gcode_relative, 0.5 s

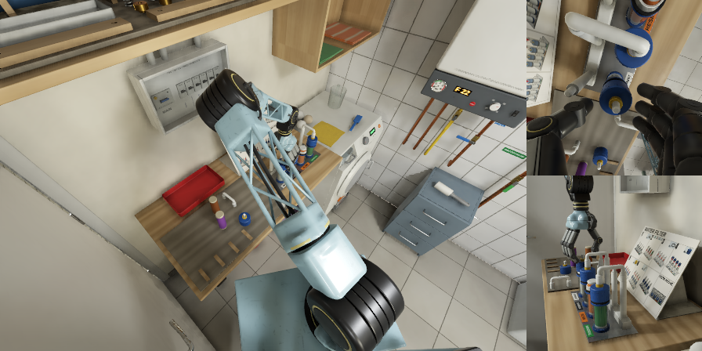R 776 -57 183, 0 -1 -100, -64 -77 1, 66, tips 0 -46 176, 30 43 178, 0 44 178, -30 43 178. Camera 15 189 1045, 61 -12 -78, -19 -98 0

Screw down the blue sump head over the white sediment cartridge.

G91 G1 X0.0 Y0.1 Z3.5 A0.0 B0.0 C0.0 S65.0
M100 (thumb) 0.0 1.2 0.0
M100 (index) 0.0 -1.2 0.0
M100 (middle) 0.0 -1.2 -0.5
M100 (ring) 0.0 -1.2 0.0
